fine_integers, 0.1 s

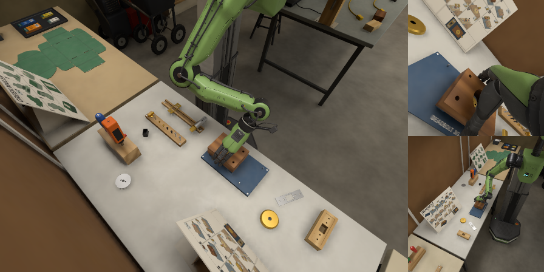R 212 -406 74, -22 5 -97, -10 -99 -3, 96, tips 13 -26 116, 22 114 121, 4 117 124, -13 115 119. Base. Camera 355 -794 806, -31 45 -84, 82 57 1
21192,-40635,7350,-30764,1547,3414,9600,1342,-2646,11641,2194,11445,12051,413,11688,12399,-1308,11506,11893,0,0,0

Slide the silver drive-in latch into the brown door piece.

21197,-40658,8668,-30768,1546,3410,9600,1296,-2720,11610,2203,11568,12021,421,11681,12405,-1312,11502,11897,-5,0,-4
